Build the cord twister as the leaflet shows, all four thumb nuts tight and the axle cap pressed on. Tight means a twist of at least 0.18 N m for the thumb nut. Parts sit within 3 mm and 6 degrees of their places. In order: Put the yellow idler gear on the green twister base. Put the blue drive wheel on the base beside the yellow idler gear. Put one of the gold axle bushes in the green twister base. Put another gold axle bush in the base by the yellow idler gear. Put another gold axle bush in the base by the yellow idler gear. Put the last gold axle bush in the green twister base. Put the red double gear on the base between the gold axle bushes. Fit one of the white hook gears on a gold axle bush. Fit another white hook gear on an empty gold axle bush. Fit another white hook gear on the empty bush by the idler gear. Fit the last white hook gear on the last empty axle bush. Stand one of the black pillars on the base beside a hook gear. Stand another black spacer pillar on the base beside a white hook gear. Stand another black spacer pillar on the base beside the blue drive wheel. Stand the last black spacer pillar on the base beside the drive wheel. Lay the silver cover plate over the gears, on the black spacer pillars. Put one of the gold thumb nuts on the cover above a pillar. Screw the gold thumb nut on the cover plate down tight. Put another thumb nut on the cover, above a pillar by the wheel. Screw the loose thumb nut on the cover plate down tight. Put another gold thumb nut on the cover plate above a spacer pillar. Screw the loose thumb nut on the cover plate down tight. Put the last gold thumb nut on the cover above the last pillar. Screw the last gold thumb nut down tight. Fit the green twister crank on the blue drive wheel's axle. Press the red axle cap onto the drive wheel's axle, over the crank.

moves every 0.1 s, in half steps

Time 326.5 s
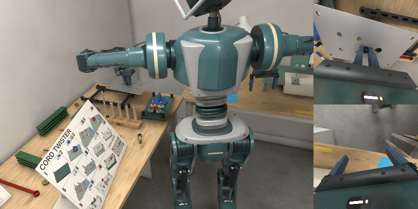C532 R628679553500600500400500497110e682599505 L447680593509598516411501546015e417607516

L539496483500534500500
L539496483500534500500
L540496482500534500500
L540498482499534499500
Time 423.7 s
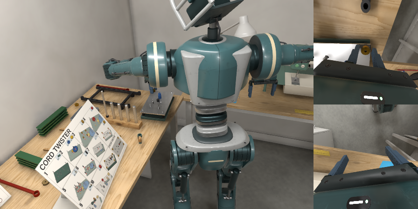C532 R628688553500600500400500497110e682608505 L482699601501600499541501591036e438631542

L500500500500440500500
L499500501500440500500
L500502500500440500500
L499500499500440500500
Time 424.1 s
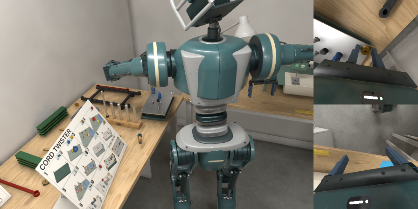C532 R628688553500600500400500497110e682608505 L482699601501600499496501600036e438633542

L499500499500440500500
L499500499500440500500
L500500500499438499500
L501500501499438499500
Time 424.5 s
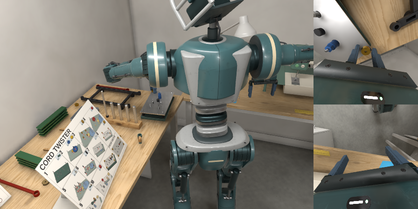C532 R628688553500600500400500497110e682608505 L482699601502600500451501587036e438634541

L501500501500440500500
L501500499499440501500
L500500500500440500500
L500500500500440500500
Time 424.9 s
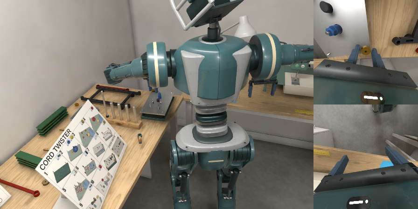C532 R628688553500600500400500497110e682608505 L482699601502600500417501556036e439636540

L500500500500440500500
L500500500500440500500
L500500500500452500500
hold
